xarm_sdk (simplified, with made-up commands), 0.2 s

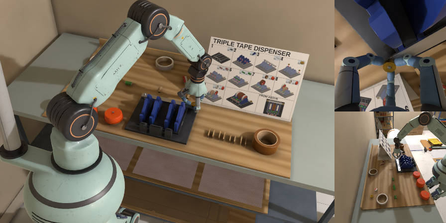R 460 -275 40, 0 0 -100, 88 48 0, 26, tips 0 -24 133, 17 9 132, -16 11 133. Base. Camera -613 -478 1035, 69 21 -69, 32 -95 3
arm.set_servo_cartesian([459.6, -274.8, 40.0, 179.9, -0.1, 118.4])
arm.set_gripper_position(153)
arm.move_thumb(0.0, -23.8, 132.7)
arm.move_index(17.2, 8.8, 132.4)
arm.move_middle(-15.7, 11.0, 133.4)
base.move(0.0, 0.0, 0.0)

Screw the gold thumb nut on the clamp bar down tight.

arm.set_servo_cartesian([459.4, -276.2, 38.0, 179.9, -0.1, 89.9])
arm.set_gripper_position(56)
arm.move_thumb(0.0, -16.8, 129.7)
arm.move_index(9.2, 4.8, 127.4)
arm.move_middle(-8.7, 5.0, 127.4)
base.move(0.0, -0.1, 0.0)
